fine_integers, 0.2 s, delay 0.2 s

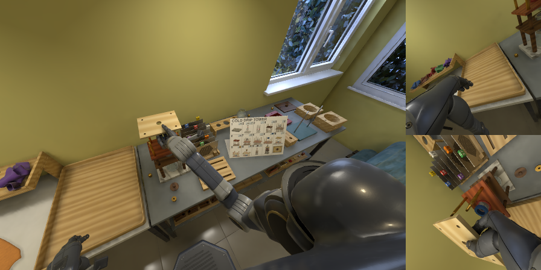R 613 -76 417, 97 20 17, 18 -1 -98, 4, tips 15 34 125, 20 54 125, 6 53 125, -12 54 120, -28 51 109. L 297 297 254, 12 3 -99, -95 -28 -13, 96, tips 15 12 123, 21 -106 124, 4 -106 125, -13 -107 122, -28 -104 102. Base. Head -26 46. Camera 105 -35 863, 63 -30 -72, -44 -90 0
61279,-7581,41729,-11911,9218,-11607,447,1468,3369,12456,2050,5364,12522,568,5269,12525,-1225,5378,12047,-2787,5062,10876,29747,29663,25385,-24338,18155,-1208,9600,1504,1200,12308,2111,-10567,12423,400,-10621,12529,-1255,-10688,12155,-2816,-10438,10222,0,0,0,-4502,7984

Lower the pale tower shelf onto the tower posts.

61257,-7711,41546,-11979,9206,-11517,0,1371,5618,11609,2009,4317,12097,517,4107,11898,-1225,5363,12040,-2790,5057,10873,29781,29675,25371,-24328,18150,-1195,9600,1502,1199,12308,2111,-10567,12423,400,-10621,12530,-1256,-10690,12155,-2816,-10437,10222,-3,9,0,-4492,7983
